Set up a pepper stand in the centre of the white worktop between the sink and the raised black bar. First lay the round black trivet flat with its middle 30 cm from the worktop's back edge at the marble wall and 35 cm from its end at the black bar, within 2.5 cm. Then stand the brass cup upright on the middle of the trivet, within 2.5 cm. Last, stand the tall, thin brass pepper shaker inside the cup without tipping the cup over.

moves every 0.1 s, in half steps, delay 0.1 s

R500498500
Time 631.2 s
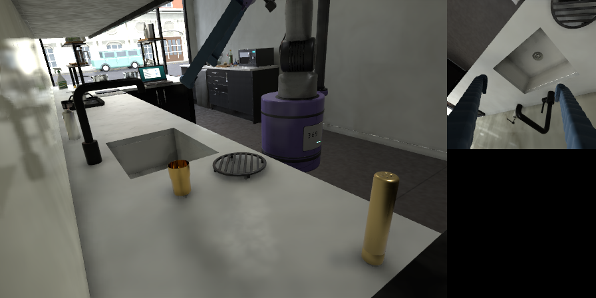C521 R477522489444573539465523409190e569377526

R508504491496504499500
R520516477490512501500
R531526460480522501500
R539534452473530501500
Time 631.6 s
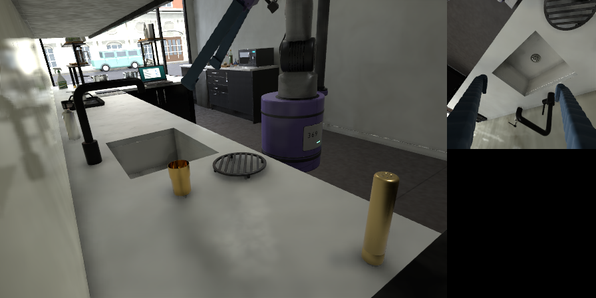C521 R480525485446575539459517410190e569377524

R543536454468538498500
R540534454463544497500
R536534457464544496500
R534532460464544496500
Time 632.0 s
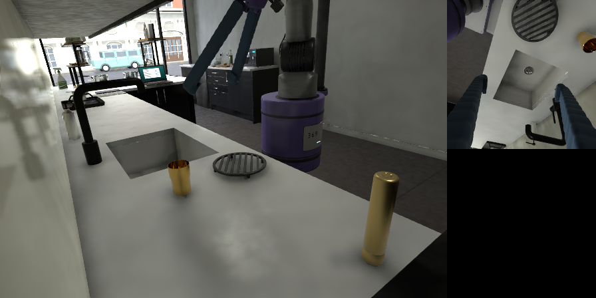C521 R490534473458584534431494428190e567379518

R530532462463546495500
R529532467464546493500
R528532468466544494500
R525536469466544494500
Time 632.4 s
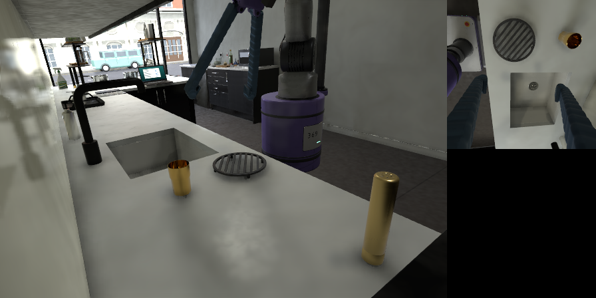C521 R497542465471593523410481461190e565379519

R524536470464546493500
R523538472465546491500
R522540474467546492500
R520544473467546492500
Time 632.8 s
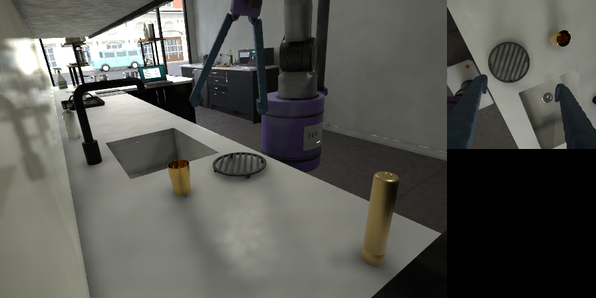C521 R501551460479597510402480496190e564378522

R521548475467544492500
R519552479467546492500
R518558481468544491500
R515562481469542492500
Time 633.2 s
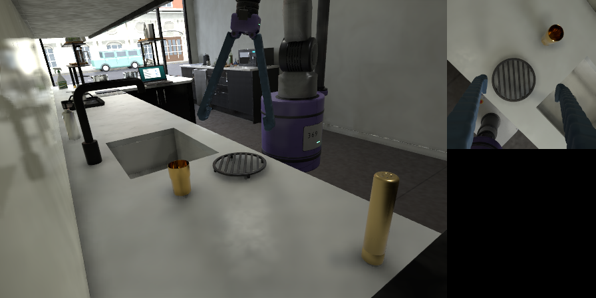C521 R506564453485598490409490539190e561378523

R509560487476534493500
R507554493482524495500
R504544498489514498500
R503534499
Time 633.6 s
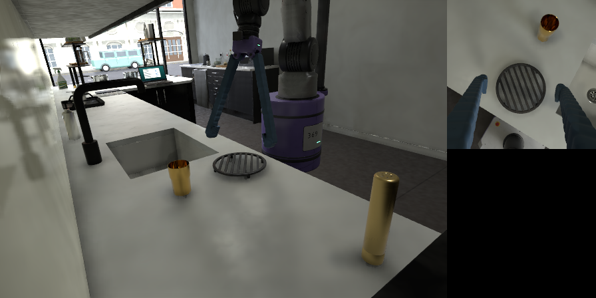C521 R507576452486597480418499557190e556380519

R503520499
hold
R500498500
hold
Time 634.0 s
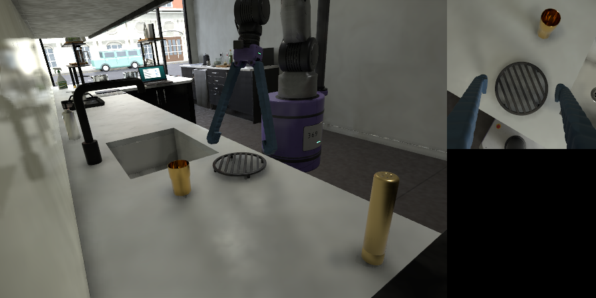C521 R508580451485597480418500558190e553382515

hold
hold
hold
R499494502
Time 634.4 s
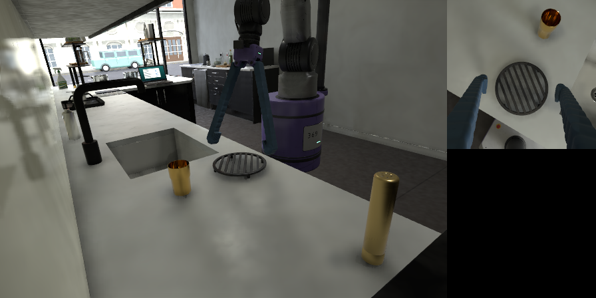C521 R508580451485597480418500558190e553382515

hold
hold
R500496500
hold
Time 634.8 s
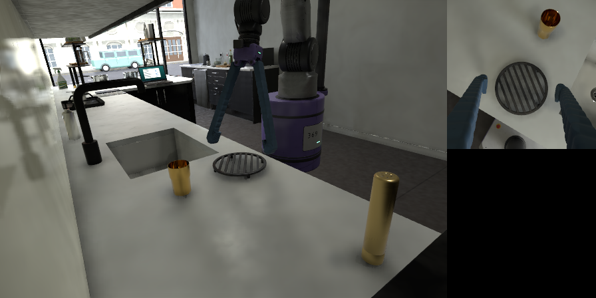C521 R508580451485597480418500558190e553382515

R500500500
R497518501
R496534502
R498540503
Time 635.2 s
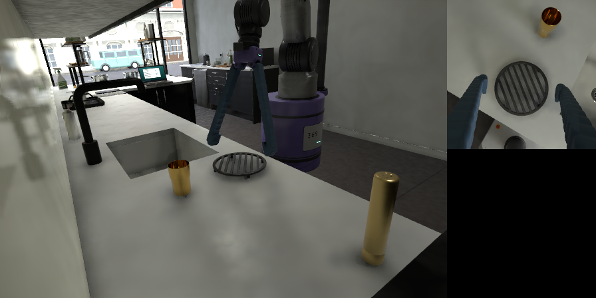C521 R508583451485597480418500558190e552383514

R498536503500502500500
R498532503
R499526502
R499520502
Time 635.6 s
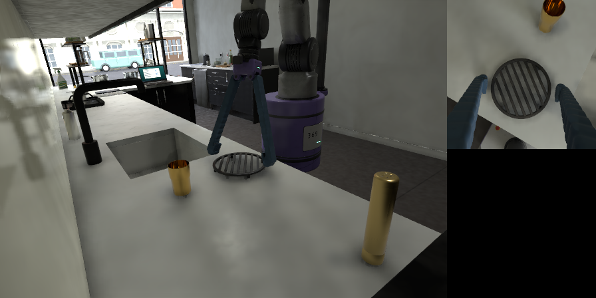C521 R507592452486597480419500558190e545388504

R500514500
R500508500
hold
hold
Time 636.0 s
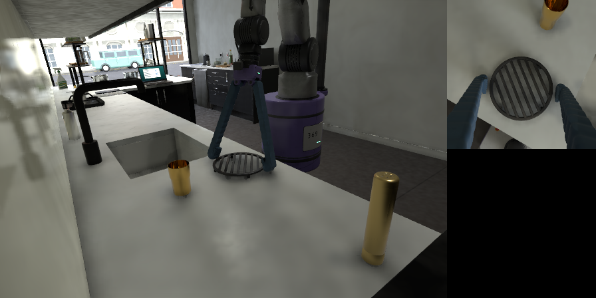C521 R507595452486597480419500558190e543389502

hold
R500496500500500500478
hold
hold
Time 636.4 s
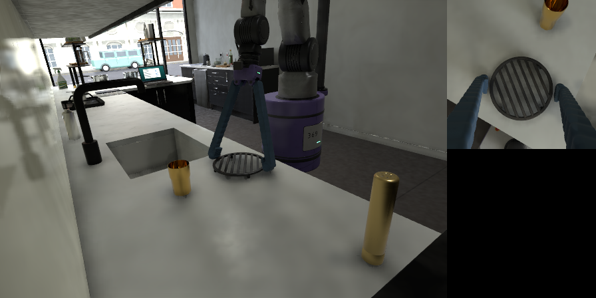C521 R507594452485597480419500558177e543389502

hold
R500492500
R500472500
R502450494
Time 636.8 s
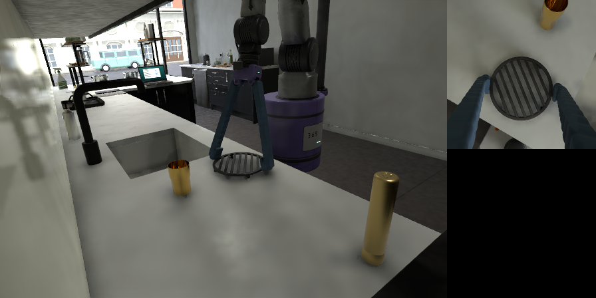C521 R507593452486597480419500558177e545388504

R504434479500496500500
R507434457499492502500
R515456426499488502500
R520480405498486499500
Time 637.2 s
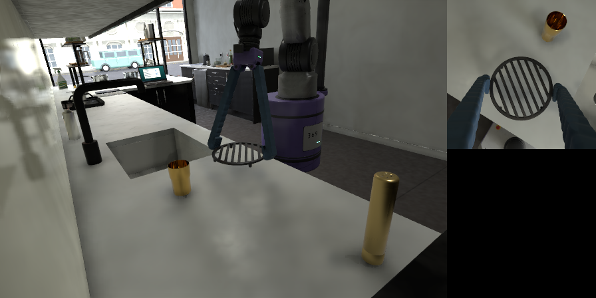C521 R508582445486597480417499555177e551384510

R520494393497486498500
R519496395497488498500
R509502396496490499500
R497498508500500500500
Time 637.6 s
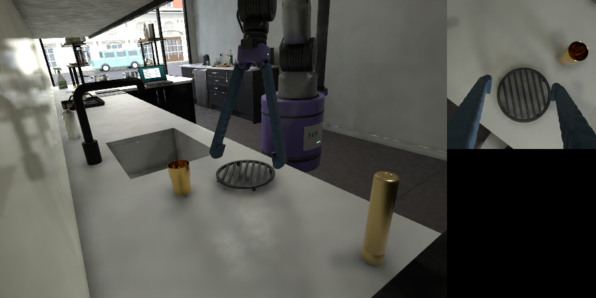C521 R511581419488597480411499546168e552389497

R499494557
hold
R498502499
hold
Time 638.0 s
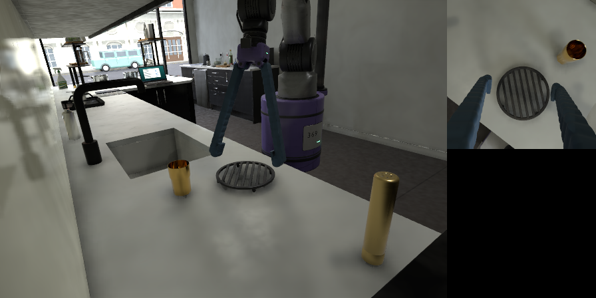C521 R511581426488597480412499548168e552387501

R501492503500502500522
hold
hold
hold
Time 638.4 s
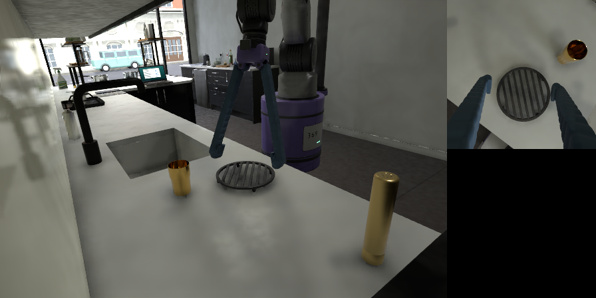C521 R511581426488597480413499549168e552387501

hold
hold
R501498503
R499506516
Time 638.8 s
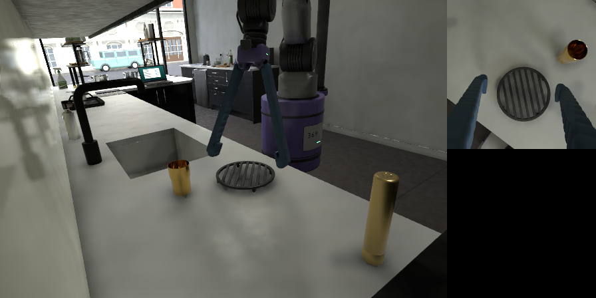C521 R511581426488597480413499549190e552387501

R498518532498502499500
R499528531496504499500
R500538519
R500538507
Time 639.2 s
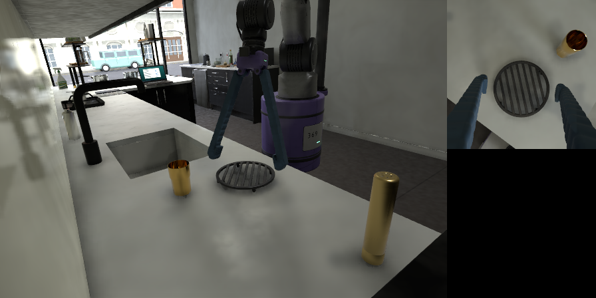C521 R511587432488597478413500550190e549389499

R499534502
R499526502
R499520502
R500510500
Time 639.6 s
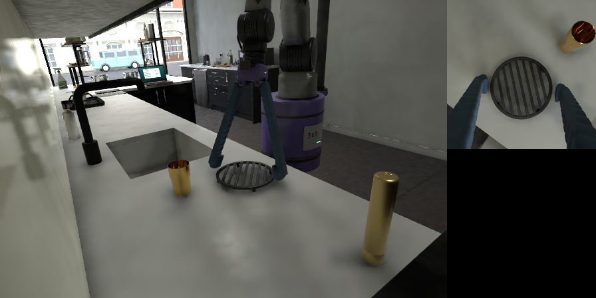C521 R510594432488597479413500550190e546392493

hold
hold
hold
R500498500500500500478
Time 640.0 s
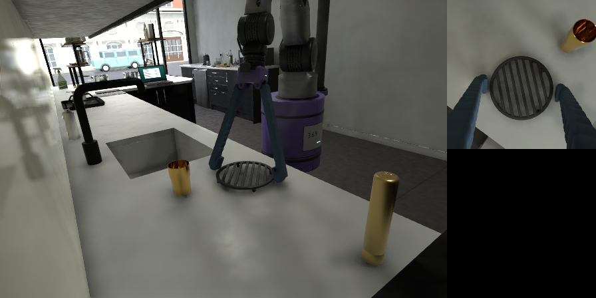C521 R511595432487597479413500550190e546393493

hold
hold
hold
R500496500
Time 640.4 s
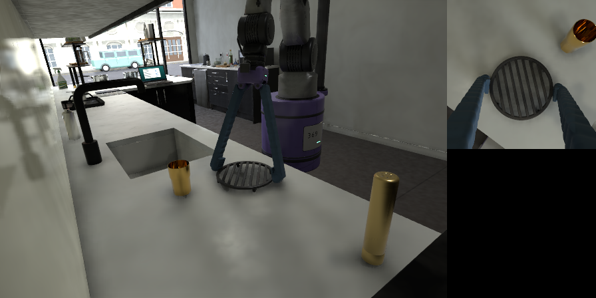C521 R511595432487597479413500550178e546393493

R500480500
R500458500
R502440489
R506432473500496500500
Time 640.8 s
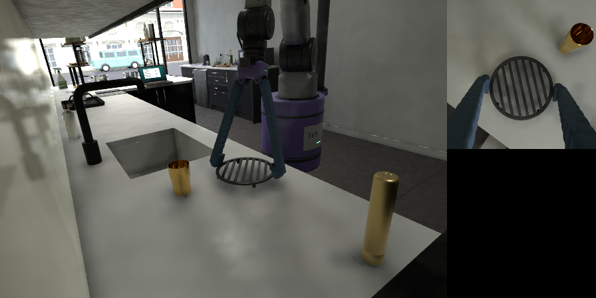C521 R511588431488597479414500550178e549389498

R510448444500492500500
R515470419497490501500
R512488405497490501500
R507494402497492501500
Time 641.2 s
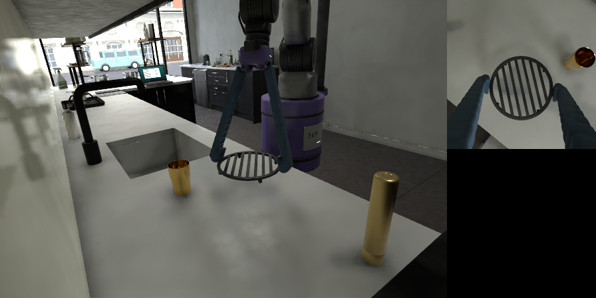C521 R513582415489597480410499544178e553390494

R493494405496494499500
R480496407494496498500
R467494416
R456494425
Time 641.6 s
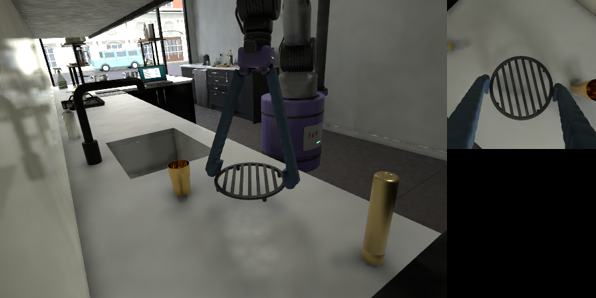C521 R510582397490597479409500542178e551396485

R454498439496502502500
R456500447496504502500
R464506457
R470512466496502502500
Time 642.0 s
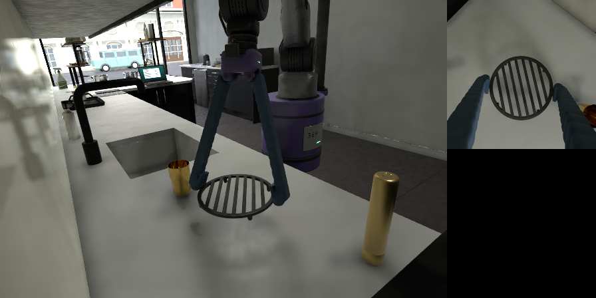C521 R500583383490597479410500543178e545403477

R478514476
R489516488
R496508495
R500500500
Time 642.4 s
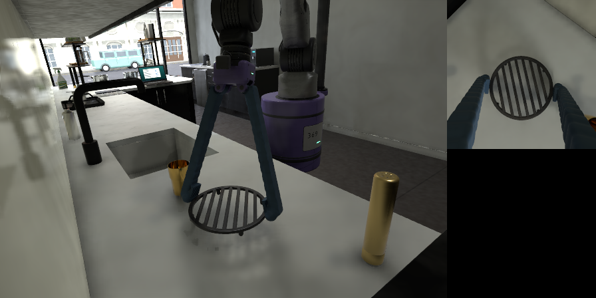C521 R496589378489597478410500544178e541408471

hold
hold
R499502502
R501512503
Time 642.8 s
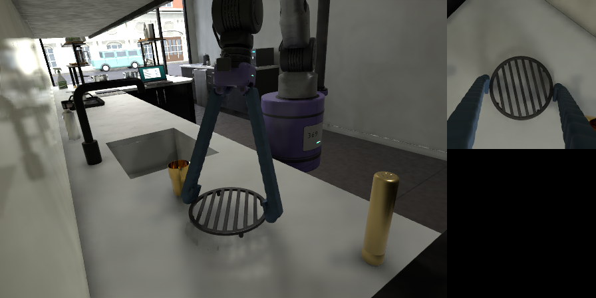C521 R496589378489597478410500544178e541409471

R499518502
R501514503
R501508503
R499504502
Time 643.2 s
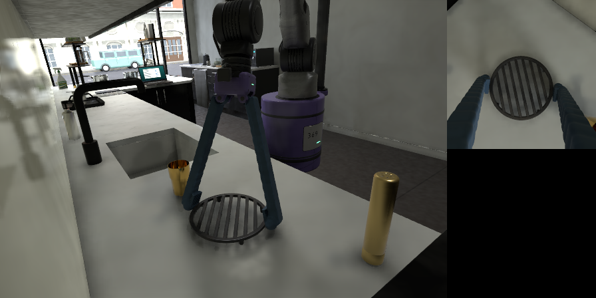C521 R496594378489597478410500544178e540411469

hold
hold
hold
R502494501
R502498501500500500515
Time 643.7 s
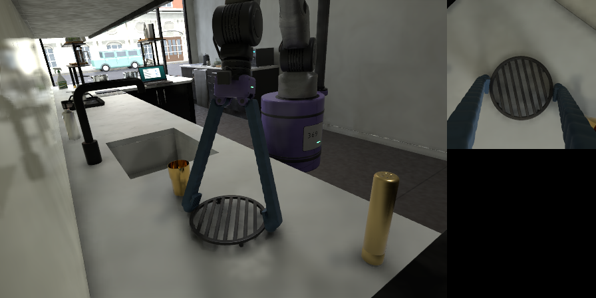C521 R496595378489597478410500544178e540411468

hold
hold
hold
R499494502
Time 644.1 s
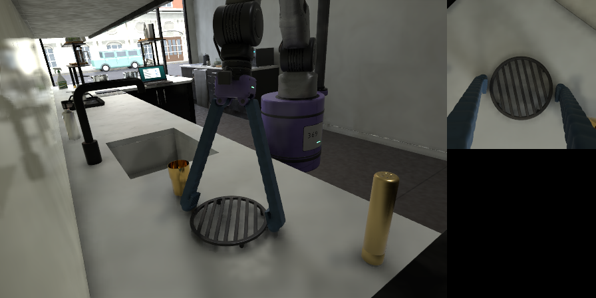C521 R497595378489597478410500544190e540411468

R499474502
R499452502
R501434503
R498424503
